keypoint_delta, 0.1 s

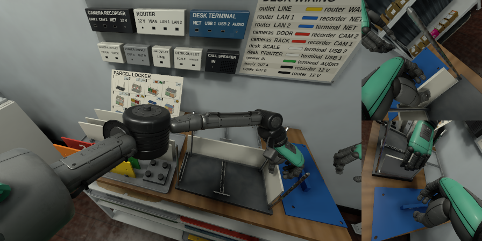R 500 423 227, 0 100 0, -70 0 71, 25, tips 15 27 124, 21 67 126, 4 67 125, -12 67 122, -27 70 109. L 331 476 261, 1 100 -1, -92 2 39, 25, tips 15 -27 125, 21 -67 126, 4 -67 125, -12 -67 122, -27 -69 109. Base. Head 15 40. Camera 615, -1 67 74, 100 1 0

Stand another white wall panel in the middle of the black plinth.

R500500500497500503503500497t500500500i500500500m500500500l500500500 L499495500505501498496501502t500500500i500500500m500500500r500501500l500500500 B500500500
